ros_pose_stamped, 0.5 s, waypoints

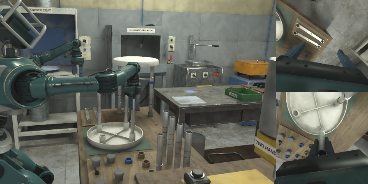R 553 -240 201, 0 0 -100, 92 40 0, 21. L 485 332 293, 0 0 -100, 0 100 0, 110. Base. Camera -176 -1268 607, 58 78 -25, 81 -59 2
right_pose: {position: {x: 0.5534, y: -0.2397, z: 0.2014}, orientation: {x: 0.548, y: 0.836, z: -0.001, w: 0.002}}
right_gripper: {position: 0.0211}
left_pose: {position: {x: 0.4855, y: 0.3317, z: 0.2930}, orientation: {x: 0.000, y: -1.000, z: 0.000, w: 0.000}}
left_gripper: {position: 0.1100}
base: {forward: 0.0000, left: 0.0000, turn_left: 0.000}

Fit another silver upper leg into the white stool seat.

right_pose: {position: {x: 0.5520, y: -0.2395, z: 0.2055}, orientation: {x: 0.547, y: 0.837, z: -0.002, w: 0.000}}
right_gripper: {position: 0.0006}
left_pose: {position: {x: 0.4853, y: 0.3317, z: 0.2934}, orientation: {x: 0.000, y: -1.000, z: 0.000, w: 0.000}}
base: {forward: -0.0004, left: 0.0000, turn_left: 0.000}
